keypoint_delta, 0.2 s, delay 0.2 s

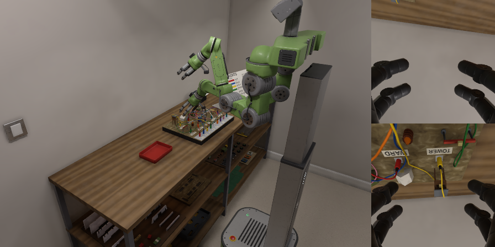R 8 755 1631, -47 82 32, -60 -3 -80, 90, tips 19 -53 146, 18 54 147, -18 53 147, -18 -53 147. L -15 444 1455, -64 71 31, -44 0 -90, 60, tips 18 38 138, 18 -38 139, -18 -38 138, -18 38 139. Base. Camera 921, 0 47 89, 100 0 0

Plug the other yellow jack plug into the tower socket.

R571475571494508492507505472t500500500i500500500m500500500r500500500 L501501501497499496501499504t500499500i500500500m500500500r500500500 B500500500
